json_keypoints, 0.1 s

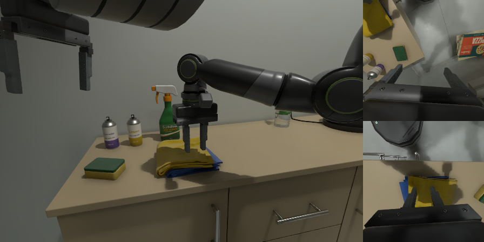R 530 -149 74, 1 0 -100, 63 78 1, 35. L 667 103 266, 10 12 -99, -21 97 9, 110. Camera 299 244 286, 55 -79 -29, -83 -56 -4
{"right": {"points": [529.5, -149.9, 194.0, 512.9, -170.7, 73.8, 547.6, -127.9, 74.2]}, "left": {"points": [655.0, 88.9, 384.6, 653.6, 166.0, 272.0, 680.8, 39.5, 260.0]}}

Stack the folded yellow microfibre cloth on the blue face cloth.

{"right": {"points": [526.6, -139.8, 193.2, 508.3, -161.0, 73.3, 544.1, -119.1, 73.1]}, "left": {"points": [654.9, 88.5, 384.8, 653.6, 165.6, 272.2, 680.8, 39.1, 260.2]}}
